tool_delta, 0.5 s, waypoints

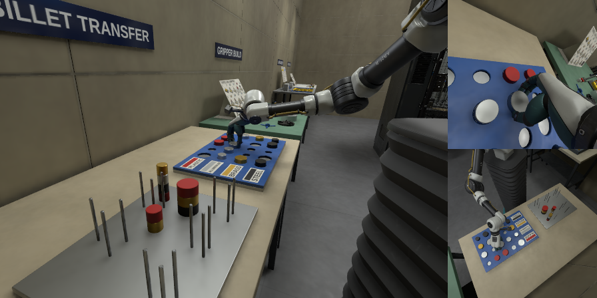R 58 313 946, 0 100 0, -46 0 89, 44, tips 15 16 124, 24 76 126, 5 75 126, -10 43 56, -22 42 51. Base. Camera 339, 1 34 94, 100 -3 0

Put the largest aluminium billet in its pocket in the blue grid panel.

R500500498501501499509t500493500i500507500m500508500r500500501l500500500 B500500500
